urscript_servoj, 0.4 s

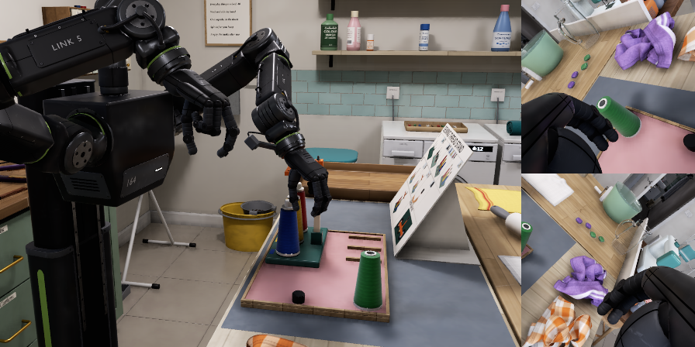R joints 162 72 -129 116 97 -81 34, 438 -325 346, 1 -8 -100, 100 9 0, 34, tips 13 16 104, 20 63 106, 5 63 105, -8 34 55, -18 33 50. L joints 126 11 -122 102 82 -46 79, 519 -50 177, -1 -2 -100, -95 33 0, 34, tips 13 -16 104, 20 -63 105, 5 -63 105, -9 -34 55, -18 -33 49. Torso joints 707. Base. Camera 766 -1007 500, -33 91 -25, 94 34 0
servoj([2.8316, 1.2535, -2.2436, 2.0285, 1.6868, -1.4178, 0.5870]) # right
rq_move(148) # right
set_thumb([0.013, 0.016, 0.104]) # right
set_index([0.020, 0.063, 0.106]) # right
set_middle([0.005, 0.063, 0.105]) # right
set_ring([-0.008, 0.034, 0.055]) # right
set_little([-0.018, 0.033, 0.050]) # right
servoj([2.1942, 0.1969, -2.1380, 1.7845, 1.4342, -0.8004, 1.3752]) # left
rq_move(149) # left
set_thumb([0.013, -0.016, 0.104]) # left
set_index([0.020, -0.063, 0.105]) # left
set_middle([0.005, -0.063, 0.105]) # left
set_ring([-0.009, -0.034, 0.055]) # left
set_little([-0.018, -0.033, 0.049]) # left
set_torso([0.707])
set_base([0.000, 0.000, 0.0000])

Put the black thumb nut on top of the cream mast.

servoj([2.8324, 1.2516, -2.2422, 2.0270, 1.6895, -1.4184, 0.5871]) # right
set_index([0.020, 0.062, 0.105]) # right
set_middle([0.006, 0.063, 0.105]) # right
servoj([1.9316, -0.0662, -2.0319, 1.5312, 1.2771, -1.1328, 1.7414]) # left
rq_move(148) # left
set_thumb([0.013, -0.017, 0.104]) # left
set_index([0.020, -0.062, 0.105]) # left
set_little([-0.018, -0.032, 0.050]) # left
set_torso([0.706])
set_base([0.000, 0.000, -0.0001])
